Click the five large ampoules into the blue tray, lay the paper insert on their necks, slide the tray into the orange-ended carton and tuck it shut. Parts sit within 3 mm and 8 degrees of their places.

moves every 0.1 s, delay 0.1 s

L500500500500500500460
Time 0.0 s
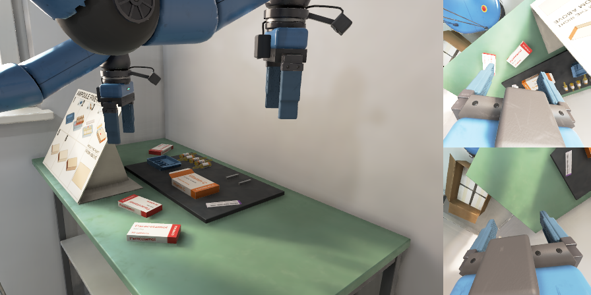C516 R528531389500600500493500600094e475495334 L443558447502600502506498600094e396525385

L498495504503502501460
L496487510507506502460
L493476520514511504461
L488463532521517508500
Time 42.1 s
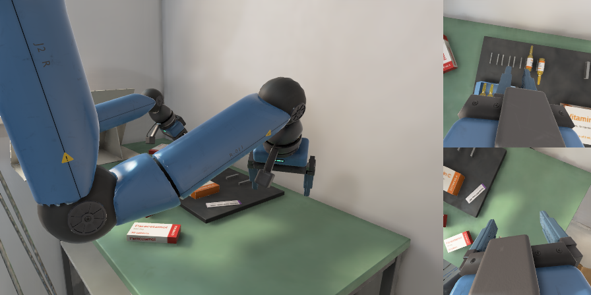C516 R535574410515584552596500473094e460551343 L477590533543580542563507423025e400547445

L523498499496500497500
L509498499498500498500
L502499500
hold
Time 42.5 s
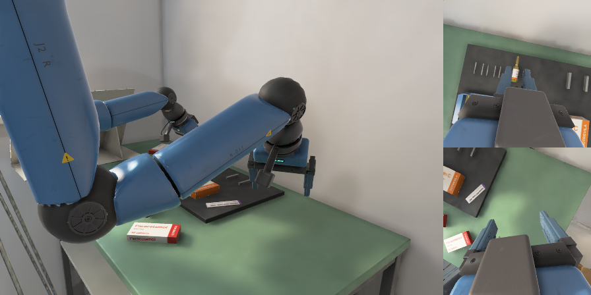C516 R535574409515584552596500473094e460551343 L486589533546580538563500423025e407543450

hold
hold
L501504500
L502509501500501500500
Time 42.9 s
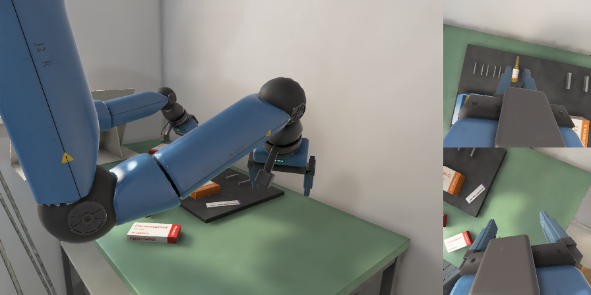C516 R535574410515584552596500473094e460551343 L486590533546580538563500423025e407543450

L504515502
L505518503
L504518503500501500500
L503515502
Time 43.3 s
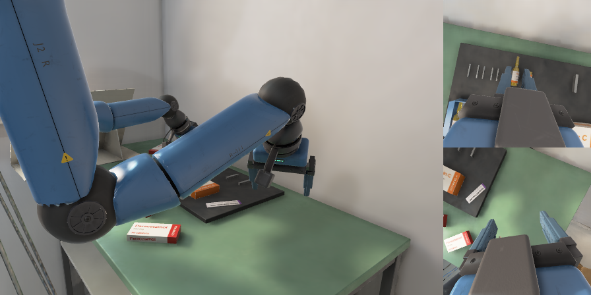C516 R535574409515584552596500473094e460551343 L488597534547580537562500422025e408542452

L502510502
L501505501
hold
hold
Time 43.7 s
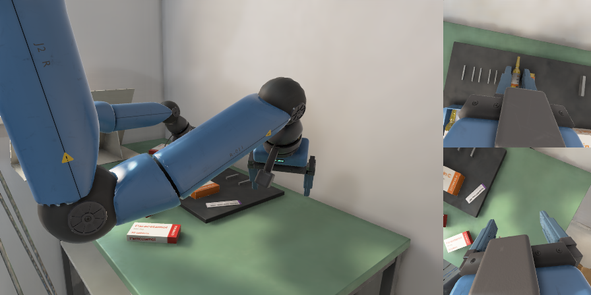C516 R535574410515584552596500473094e460551343 L489601535547580537562500421025e410541454

hold
L500500500500500500488
hold
hold
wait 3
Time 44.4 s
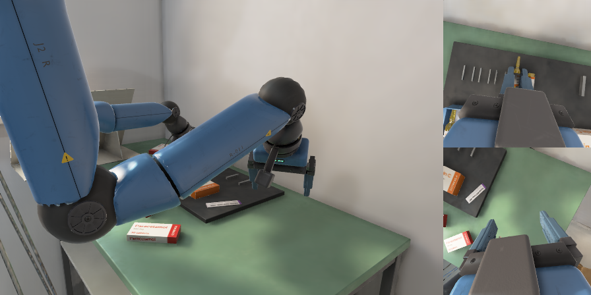C516 R535574409515584552596500473094e460551343 L489601535547580537562500421015e410541454

L499497499
L497491499
L493484498501500500500
L486478496502500501500
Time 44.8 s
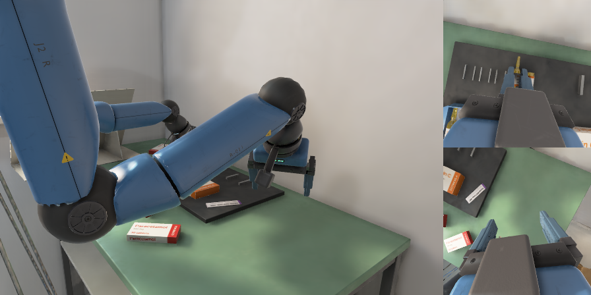C516 R535574410515584552596500473094e460551343 L488599535547580537562500421015e409541453

L474479493505500504500
L459485490509500507500
L450494488511501508500
L447501487511501508500
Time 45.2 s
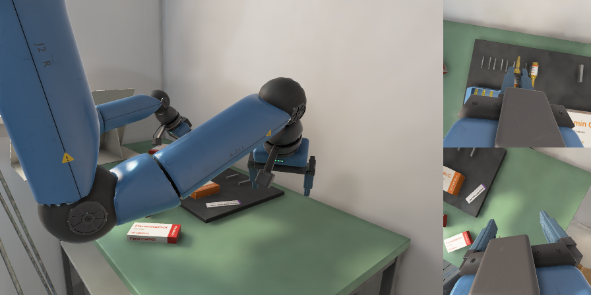C516 R535574410515584552596500473094e460551343 L477591532542580543562510422015e401547445

L454505489509500506500
L468507492505500504500
L482506495502500502500
L493503498
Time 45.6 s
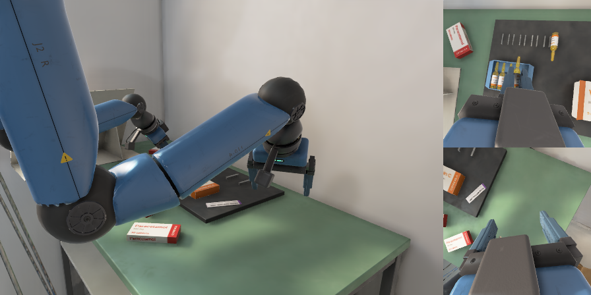C516 R535574409515584552596500473094e460551343 L458592526535578552559525423015e389551432

hold
L500500500
hold
hold
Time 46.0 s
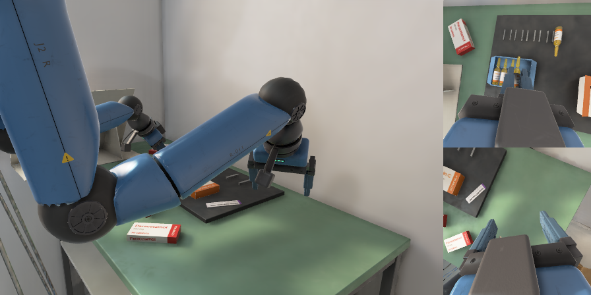C516 R535574410515584552596500473094e460551343 L456593526535578553559526424015e388552430

L501504500
L502509501
L501511500
L500510500
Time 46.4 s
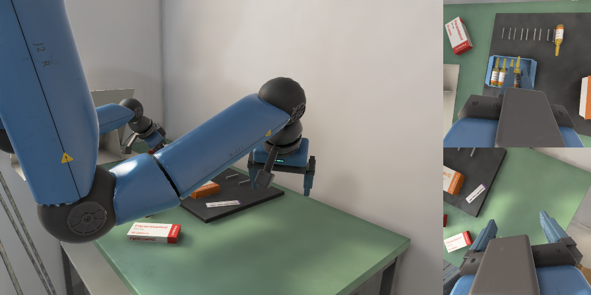C516 R535574409515584552596500473094e460551343 L456596526535578553559526424015e388551430

L499508499
L498505499
L498503498
L499502499
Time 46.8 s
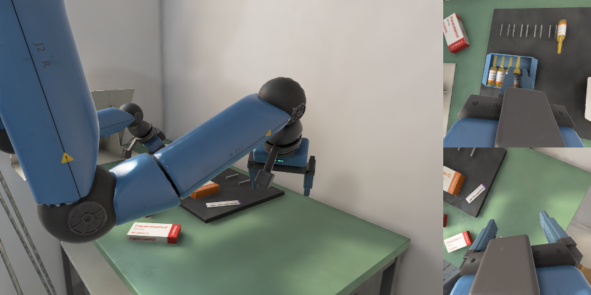C516 R535574409515584552596500473094e460551343 L456599525535578553559526424015e388552430

hold
hold
hold
L500499500501500500510
hold
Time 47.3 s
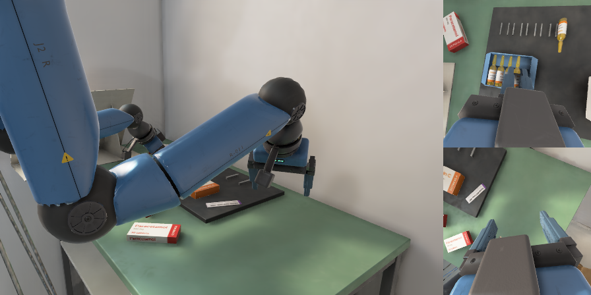C516 R535574410515584552596500473094e460551343 L456599525535578553559526424015e388552430

L499500499500500500500
hold
L500500500
hold
L500496501
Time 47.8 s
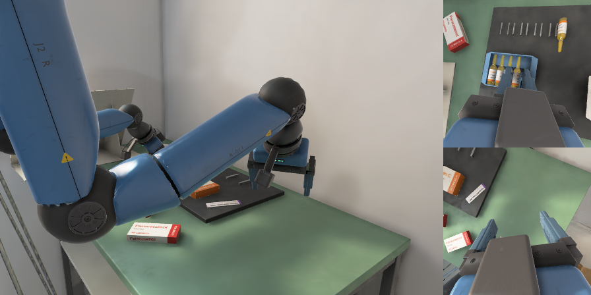C516 R535574409515584552596500473094e460551343 L456599525535577553559526424025e388552430

L498489503
L496489505
L495496507
L495503507
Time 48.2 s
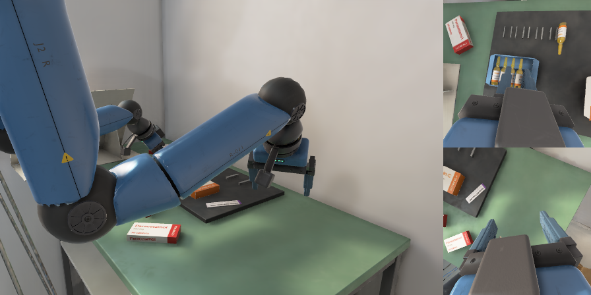C516 R535574409515584552596500473094e460551343 L455596526535577553559526424025e388552430

L498506503
L500505500
hold
hold
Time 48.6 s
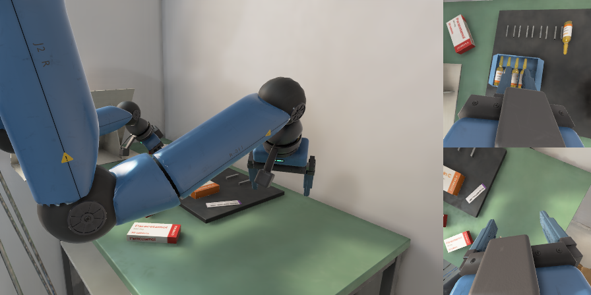C516 R535574409515584552596500473094e460551343 L454597528535577553559526424025e388551431

L500503500
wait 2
L500497500
L500492500
L503489500499500500500
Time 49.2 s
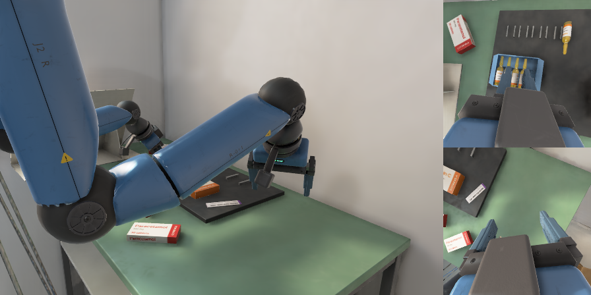C516 R535574409515584552596500473094e460551343 L454596528535577553559526424025e388551431

L507489499498500501500
L519489499494499503500
L532491498489498505500
L545495498484498507500
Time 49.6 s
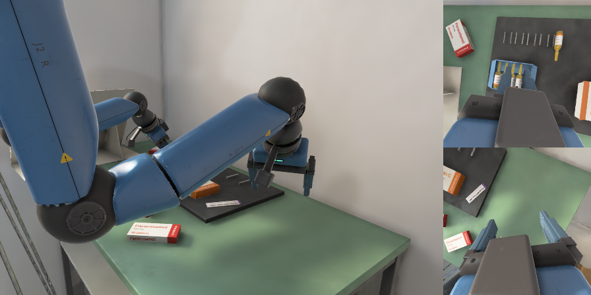C516 R535574409515584552596500473094e460551343 L460592528532582548559522423025e391551435

L552499497481498508500
L553500497481497508500
L549500496482497508500
L538498496486498506500
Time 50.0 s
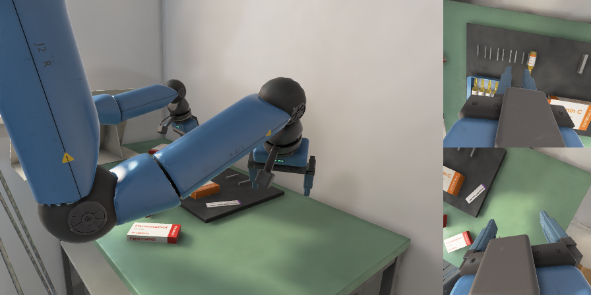C516 R535574410515584552596500473094e460551343 L482592528521595524561507421025e412540453

L525498497490499505500
L512499498
L504499499498500500500
L499500500
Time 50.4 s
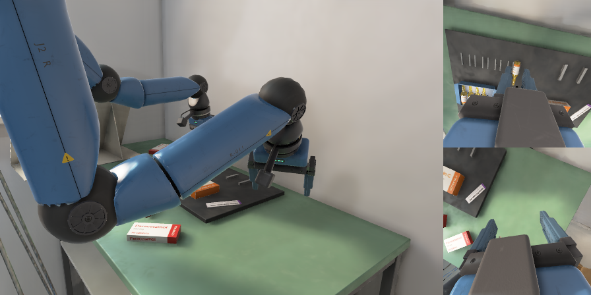C516 R535574410515584552596500473094e460551343 L492591527515598512562501422025e426527464

hold
hold
hold
L501505500
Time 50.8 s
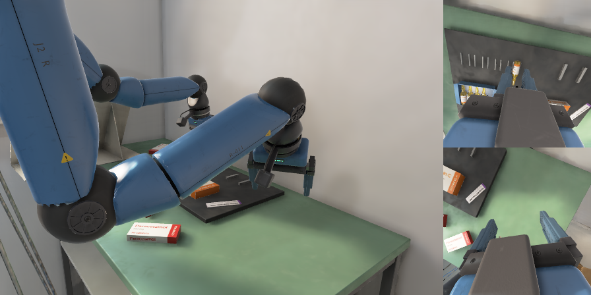C516 R535574409515584552596500473094e460551343 L492591527515598512562500422025e426527464

L501510501
L501514502
L501518502
L501518501
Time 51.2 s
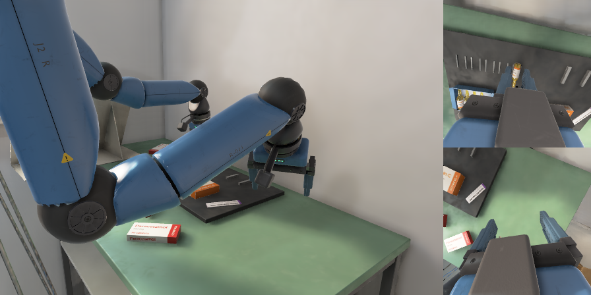C516 R535574409515584552596500473094e460551343 L492596528515598512562500422025e427525465

L501515501
L501509501
L500505500
L500502500
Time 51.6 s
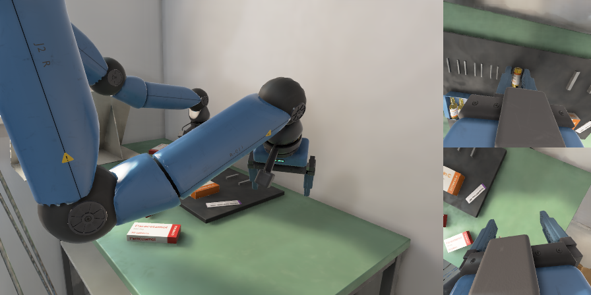C516 R535574410515584552596500473094e460551343 L493602528515598512562500422025e429523467

hold
hold
L500500500500500500488
hold
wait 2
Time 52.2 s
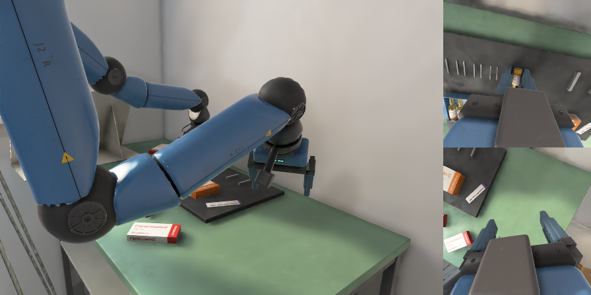C516 R535574410515584552596500473094e460551343 L493603528515598512562500422025e429522468

hold
hold
L499499500
L499494499
L497488499
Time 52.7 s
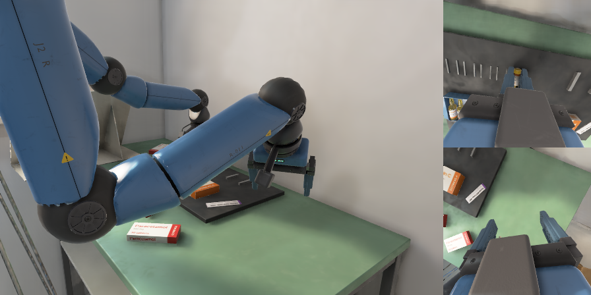C516 R535574410515584552596500473094e460551343 L493602528515598512562500422015e429522467

L494482499500497500500
L491478498499492500500
L489481497496484500500
L488489497494475500500
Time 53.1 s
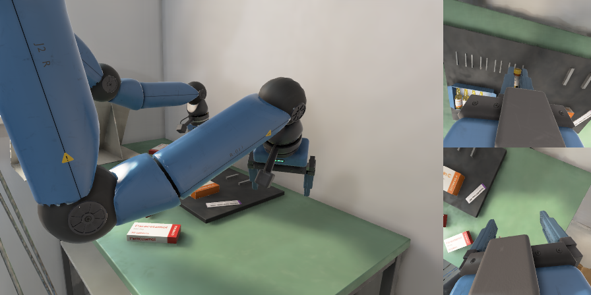C516 R535574410515584552596500473094e460551343 L490595528515598512566499425015e425527464

L487496497494469501500
L486499498494465501500
L486499497493464501500
L486500496494464501500
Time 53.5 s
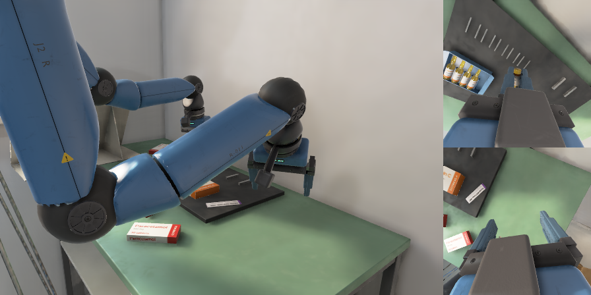C516 R535574410515584552596500473094e460551343 L484592526509599508595494469015e423529464

L486500497495463501500
L486500497495463502500
L486500497495464502500
L486500497496463503500
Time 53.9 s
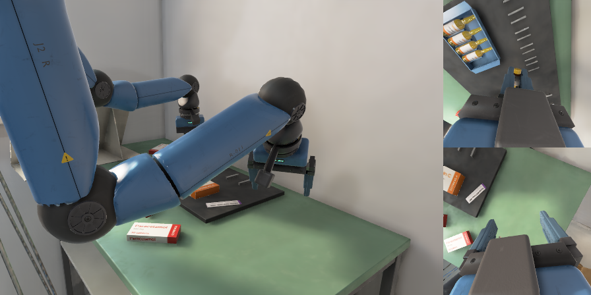C516 R535574409515584552596500473094e460551343 L478592525504600504598495518015e421530464

L486499497497463503500
L486499497497463504500
L486500496498463504500
L486500496499463504500
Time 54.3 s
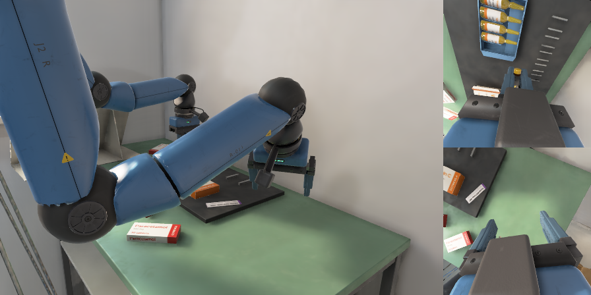C516 R535574410515584552596500473094e460551343 L472592523499600499573501568015e420531464

L486500496499463505500
L487499497499464505500
L486500497500464505500
L486500497500463506500
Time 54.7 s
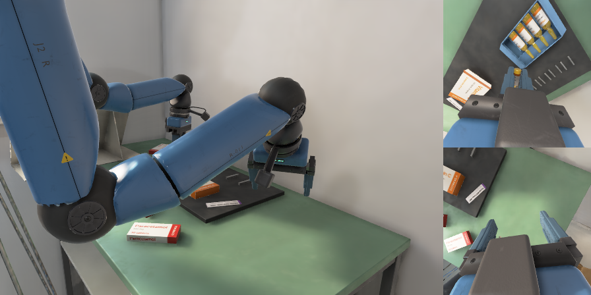C516 R535574409515584552596500473094e460551343 L466592521493600495518507598015e418533463

L486500497501463506500
L486499497501464506500
L485500496502467506500
L485502497502471506500
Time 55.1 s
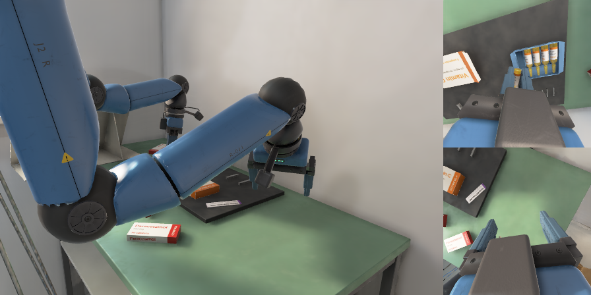C516 R535574410515584552596500473094e460551343 L460592520488599490468505595015e416533463

L487503497501480505500
L490502498501489503500
L494501499
L498501499500499500500
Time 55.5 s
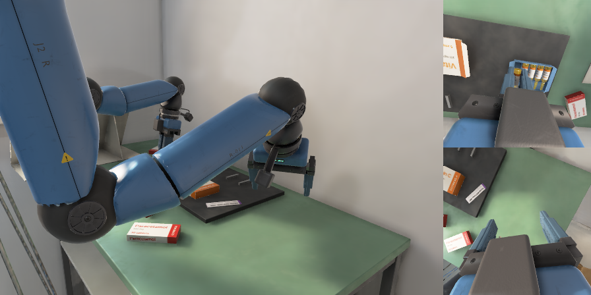C516 R535574410515584552596500473094e460551343 L454593518485598488439500579015e414535462

hold
L500500500
hold
hold
L500504500
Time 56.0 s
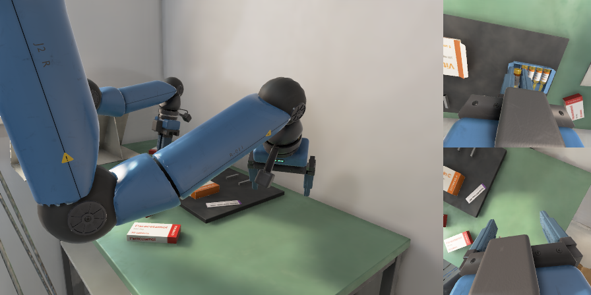C516 R535574409515584552596500473094e460551343 L454593518485598488439500579015e414535462

L500508499
L500511499
L500512500
L499509500
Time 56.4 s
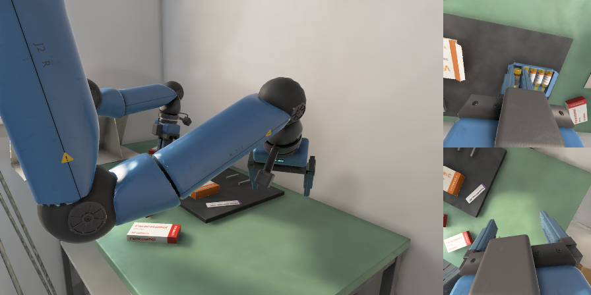C516 R535574409515584552596500473094e460551343 L454597518485598488439500579015e414535462

L498504499
hold
L498500499
hold
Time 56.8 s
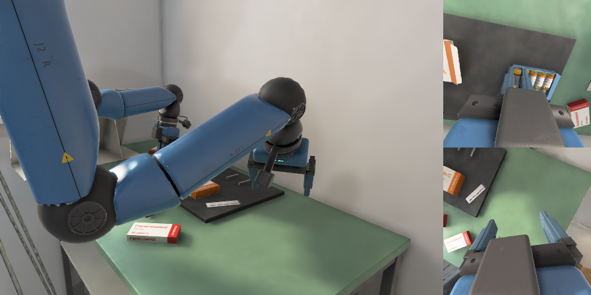C516 R535574410515584552596500473094e460551343 L454599518485598488439500579015e413535462

L500500500
hold
hold
L500499500500500500510
hold
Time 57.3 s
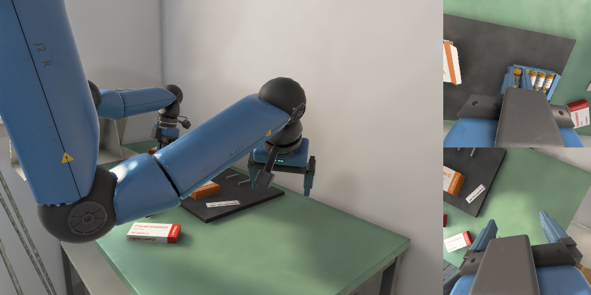C516 R535574410515584552596500473094e460551343 L453599518485598488439500579015e413535462

hold
hold
hold
hold
L499499500501500501500
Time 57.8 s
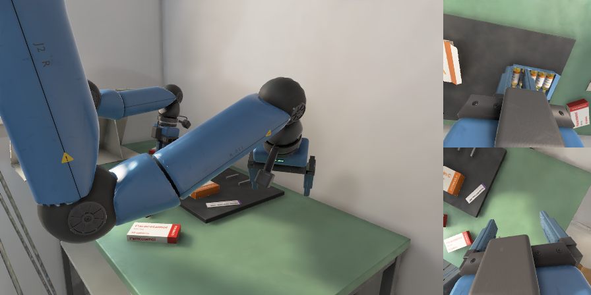C516 R535574409515584552596500473094e460551343 L453599518485598488439500579025e413535462

L497496503507500505500
L496494505512500508500
L496496506508500506500
L496501506
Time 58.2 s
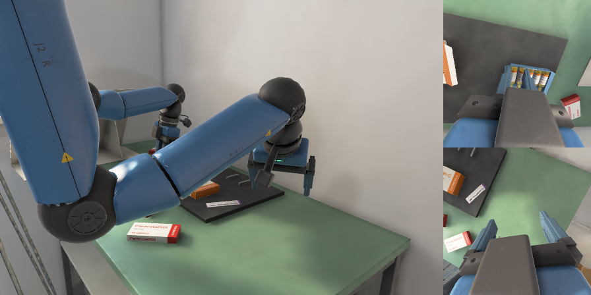C516 R535574410515584552596500473094e460551343 L452598519478598497439488579025e414537459

L497505505
L498507501
L500504500
hold
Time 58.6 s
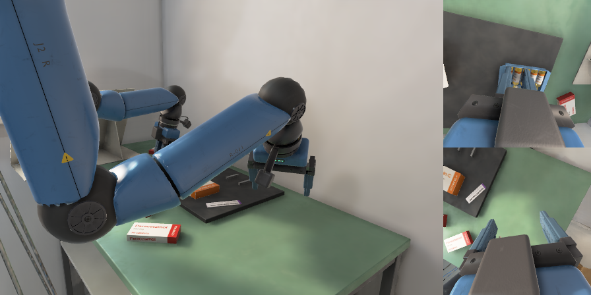C516 R535574409515584552596500473094e460551343 L451599521476597499440486578025e414536460

hold
hold
L500497500500500500513
L500491499
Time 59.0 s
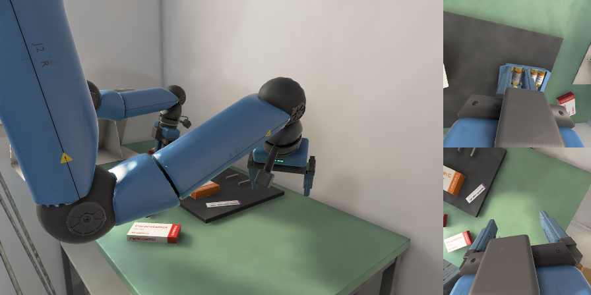C516 R535574409515584552596500473094e460551343 L451599521476597499440486578025e414536460

L501488498500501500500
L503489495500504499500
L507489489498511497500
L512489484496520496500
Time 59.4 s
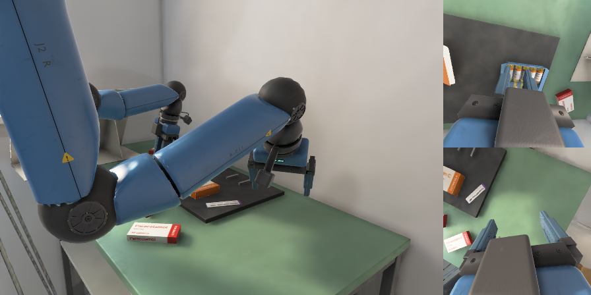C516 R535574410515584552596500473094e460551343 L452595520477597500442486580037e414537459

L515494480496529494500
L518499476495534493500
L519500475496537493500
L519500475497538492500
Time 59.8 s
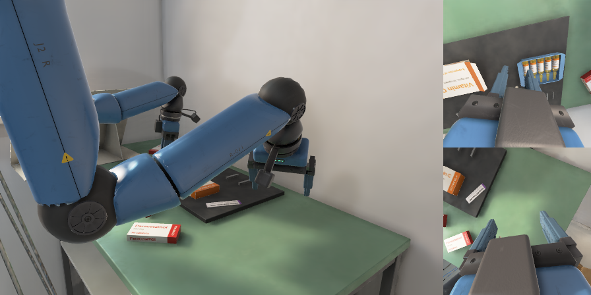C516 R535574410515584552596500473094e460551343 L459592511486599502478495597038e412540453

L519501474498538492500
L519500474500537493500
L519500475501537493500
L519500475502538493500
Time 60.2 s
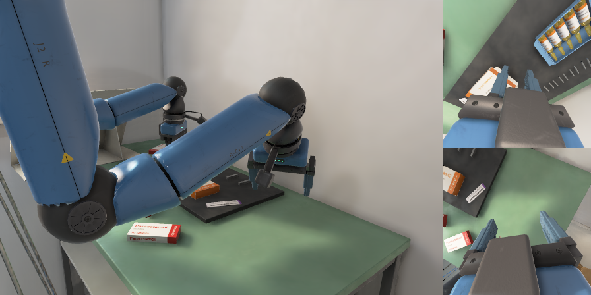C516 R535574409515584552596500473094e460551343 L468592500499600504535496593038e409544445

L519500475504538493500
L519500475505537493500
L519499474506537494500
L519499474507537494500
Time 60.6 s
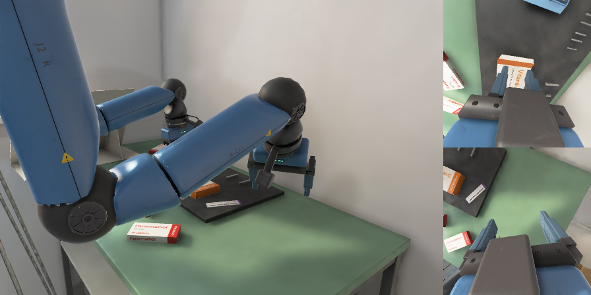C516 R535574410515584552596500473094e460551343 L477592489513599507580485558038e406547438

L519500475509537494500
L519500475510537494500
L519499475511537495500
L519499475512536495500
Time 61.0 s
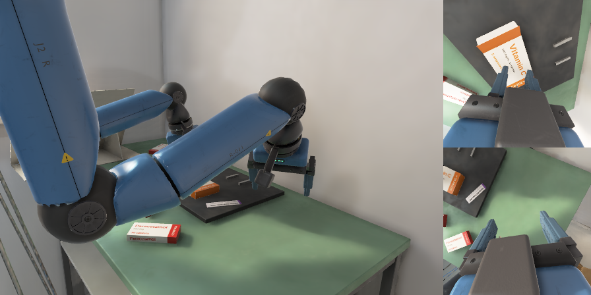C516 R535574409515584552596500473094e460551343 L486592478526596509596474503038e403549433

L519499475513535494500
L518499474515535495500
L519499474516535495500
L519499475517534495500
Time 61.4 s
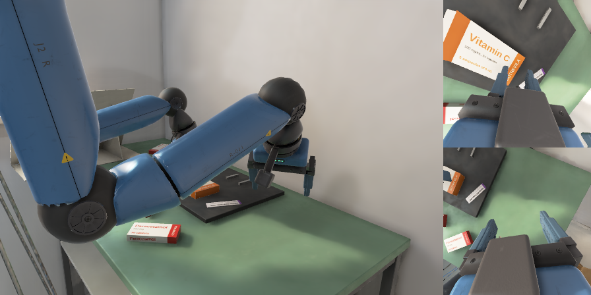C516 R535574409515584552596500473094e460551343 L495592467538592512580473447038e400550428

L518499475518533495500
L517498476518531495500
L514499481515525497500
L510500486512518498500
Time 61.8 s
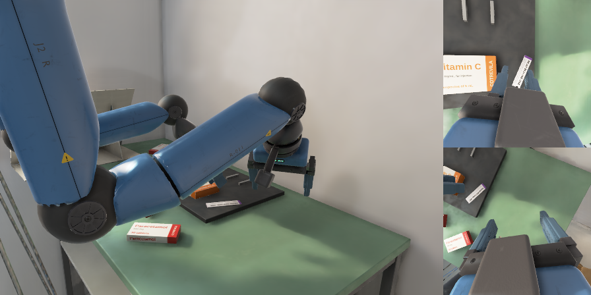C516 R535574409515584552596500473094e460551343 L503591456550585514542490410038e398551425

L506499492507510498500
L502500497502504499500
hold
hold
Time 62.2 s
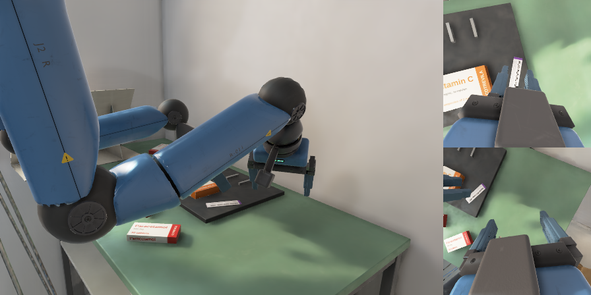C516 R535574409515584552596500473094e460551343 L506591453554583514525501403038e398551424

hold
L501504500
L502509500
L503515500500501500500
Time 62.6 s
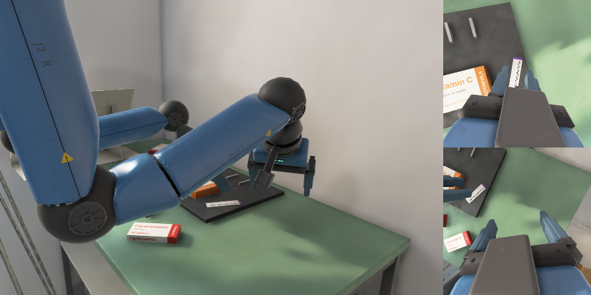C516 R535574409515584552596500473094e460551343 L507593453554583514525500403038e398551424

L504518500
L504518500500501500500
L504515500
L502510500
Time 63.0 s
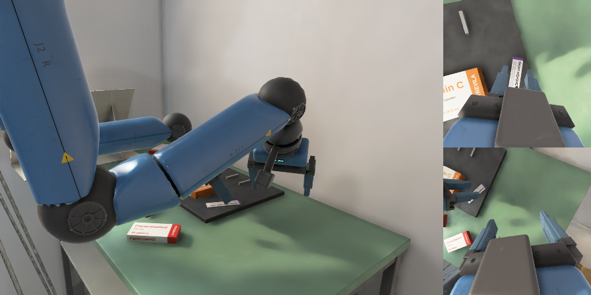C516 R535574409515584552596500473094e460551343 L509600453555583513523500403038e399550425

L501505500
L500502500
hold
hold
L500500500500500500484
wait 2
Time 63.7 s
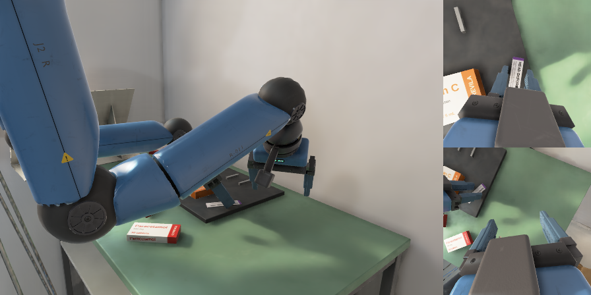C516 R535574409515584552596500473094e460551343 L509603453555583513523500403038e400550425

hold
hold
hold
L499497501
L499491502500500500497
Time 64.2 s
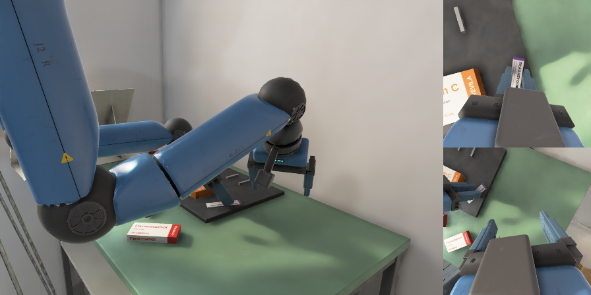C516 R535574409515584552596500473094e460551343 L509603453555583513523500403024e400550425

L497484505500499501500
L495476509499498501500
L491476517497492503500
L485483526495485506500
